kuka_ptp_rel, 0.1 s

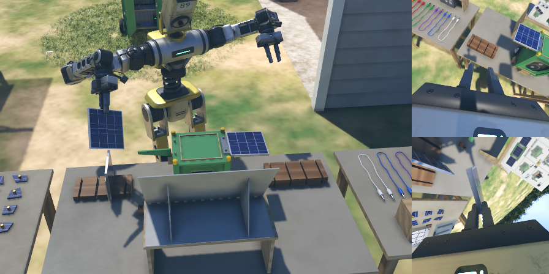R joints 69 89 -34 110 69 -88 86, 437 -503 410, 66 -31 -69, 74 42 52, 9. L joints 128 79 -92 124 -91 79 37, 433 297 413, 70 -12 -71, -17 -99 0, 30. Torso joints 483. Base. Camera 1822 -864 1334, -69 40 -61, 50 87 0

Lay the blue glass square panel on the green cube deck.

R: PTP_REL {A1 -1.21, A2 -2.08, A3 -0.81, A4 4.05, A5 -5.10, A6 0.38, A7 8.23}
R: GRIP(0.0)
